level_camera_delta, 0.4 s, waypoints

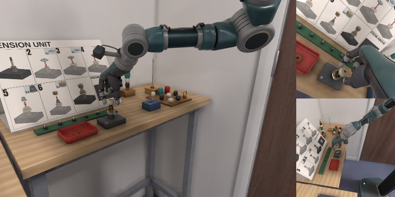R -120 220 634, 0 100 0, -69 0 72, 6, tips 0 31 124, 29 61 125, 7 44 68, -10 42 61, -22 40 55. Base. Camera 1154, 1 31 95, 100 -2 0

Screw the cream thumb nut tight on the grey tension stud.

R500500500500500500494t513512499i493486496m500500501r500500500l500500501 B500500500
